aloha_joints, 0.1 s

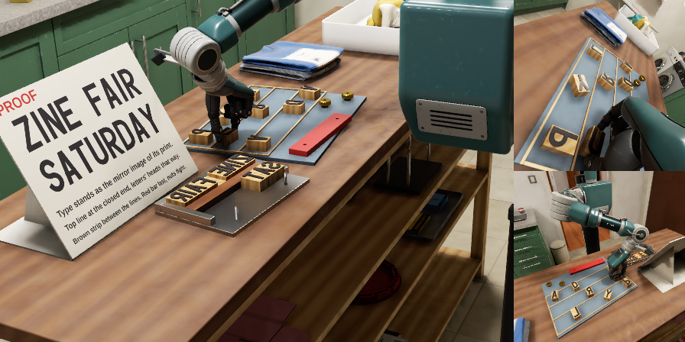R joints 99 19 -117 87 86 -102 158, 549 -112 33, 0 0 -100, -5 -100 0, 22, tips 15 21 124, 15 73 125, 7 43 65, -9 40 58, -21 39 53. Torso joints 667. Base. Camera -291 1236 664, 45 -79 -41, -88 -48 -5
[1.727, 0.337, -2.034, 1.512, 1.497, -1.772, 2.749, 0.23, 0.015, 0.021, 0.124, 0.015, 0.073, 0.125, 0.007, 0.043, 0.065, -0.009, 0.040, 0.058, -0.021, 0.039, 0.053, 0.667, 0.000, 0.000, 0.000]

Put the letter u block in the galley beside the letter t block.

[1.735, 0.339, -2.028, 1.516, 1.503, -1.780, 2.748, 0.08, 0.016, 0.032, 0.122, 0.016, 0.063, 0.123, 0.007, 0.043, 0.064, -0.009, 0.041, 0.057, -0.021, 0.040, 0.052, 0.667, 0.000, 0.000, 0.000]
